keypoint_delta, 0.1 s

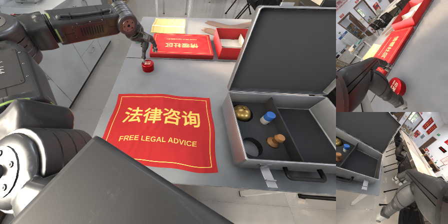R 537 211 -43, 0 100 0, 50 0 87, 81, tips 13 -10 103, 18 89 104, 3 89 105, -11 90 102, -24 88 86. L -86 352 566, 0 100 -1, -47 -1 -88, 81, tips 12 9 103, 20 -88 104, 5 -88 105, -9 -34 56, -18 -33 50. Base. Head 30 55. Camera 1243, 0 82 57, 100 0 0

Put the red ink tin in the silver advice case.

R500500500 L479526539503500505495499499t500500501i500501501m500500500r500500500l500500500 B500500500 E499500
